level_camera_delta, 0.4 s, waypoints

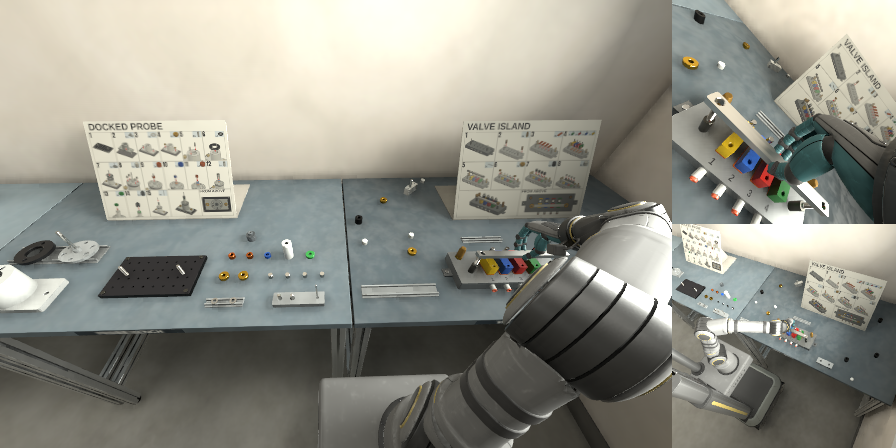R 443 449 370, 1 100 0, -1 0 100, 11, tips 12 27 104, 18 50 106, 3 51 106. Base. Camera 551, 0 69 72, 100 0 0

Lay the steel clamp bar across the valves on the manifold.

R500510500505500500489t502516495i499489496m501495498 B500500500
